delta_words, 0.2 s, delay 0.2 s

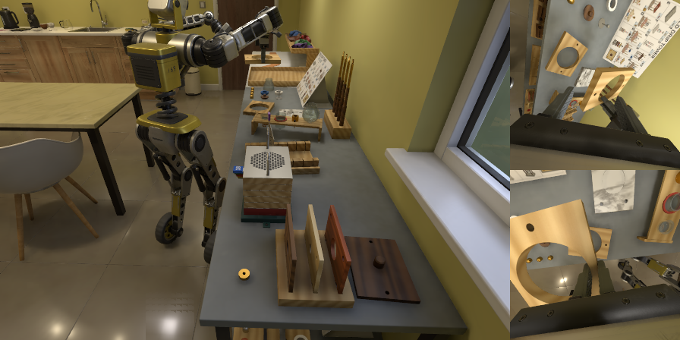R 46 348 1650, 0 100 0, 7 0 -100, 13. L -116 296 1763, 71 69 -17, 71 -68 20, 75. Base. Camera 653, 0 55 84, 100 0 0

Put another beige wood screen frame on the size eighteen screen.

R up 1 tipaway 0 close 12 L right 0 B500500404
